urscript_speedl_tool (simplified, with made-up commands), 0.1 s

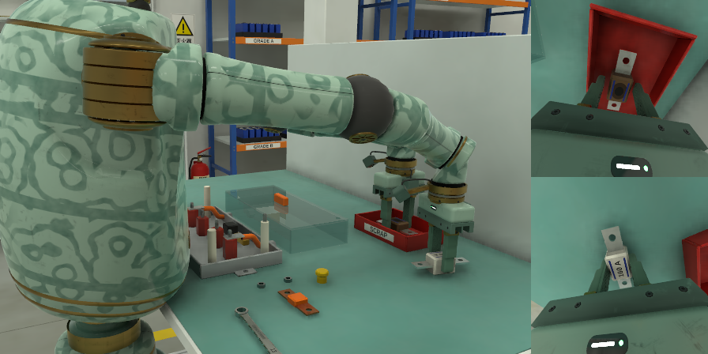R 332 370 909, 0 100 0, -25 0 97, 33. L 298 363 1110, 0 100 0, 89 0 46, 50. Base. Camera 392, 0 22 97, 100 0 0

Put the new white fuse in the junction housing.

right: speedl(in_tool([0.004, -0.009, -0.110, 0.00, 0.00, 0.00]), a=5)
right: rq_move(201)
left: speedl(in_tool([-0.002, -0.007, -0.104, 0.00, 0.00, 0.00]), a=5)
left: rq_move(139)
set_base([0.000, 0.000, 0.00])
